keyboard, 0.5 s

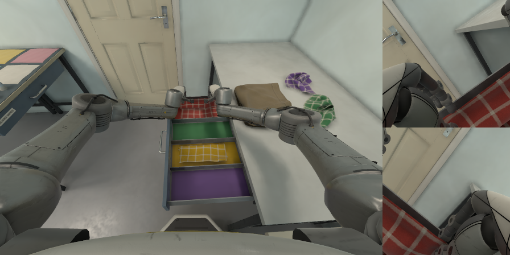R 125 613 722, -2 94 33, -14 -33 93, 0, tips 17 39 135, 25 54 136, 6 55 138, -12 51 131. L -51 605 701, 7 94 32, -2 33 -94, 25, tips 16 -35 135, 25 -64 135, 6 -87 136, -12 -100 132. Base. Head 0 52. Camera 1374, 0 79 62, 100 0 0

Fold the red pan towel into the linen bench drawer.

R> f4 s16 k2 L> d1 f4 s16 k2 x1
